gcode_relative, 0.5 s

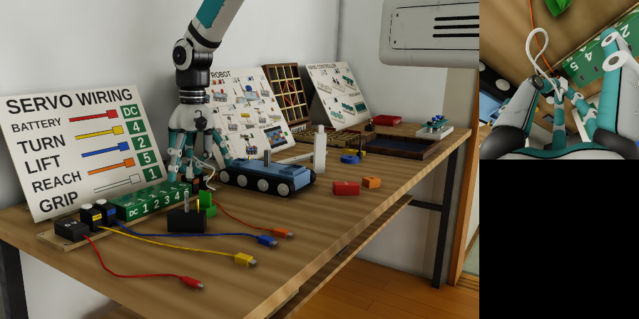R 678 136 67, -1 4 -100, 97 23 0, 10, tips 0 -13 146, 93 -30 143, 8 14 147, -6 8 144, -93 -30 143. Base. Camera -129 661 342, 75 -61 -26, -64 -77 0

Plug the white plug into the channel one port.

G91 G1 X-1.6 Y9.5 Z16.7 A0.0 B0.0 C0.0 S0.0
M100 (thumb) 0.0 20.9 -15.5
M100 (index) -2.0 0.5 1.6
M100 (middle) -11.2 -15.7 -13.9
M100 (ring) 10.7 -15.1 -13.0
M100 (little) 1.9 0.6 1.6
